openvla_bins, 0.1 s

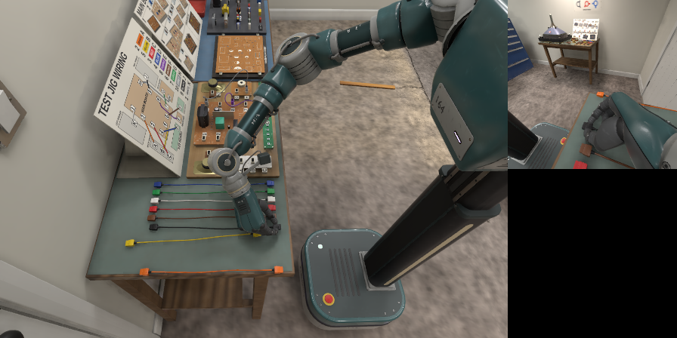R 54 151 804, 58 45 68, 3 83 -56, 3, tips 15 34 123, 16 59 124, 6 45 63, -10 42 56, -22 42 51. Base. Camera 1550, 1 -57 -82

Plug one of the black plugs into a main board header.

133 128 128 128 128 128 0 128 128 128 128 128 128 128 128 128 128 128 128 128 128 128 128 128 128
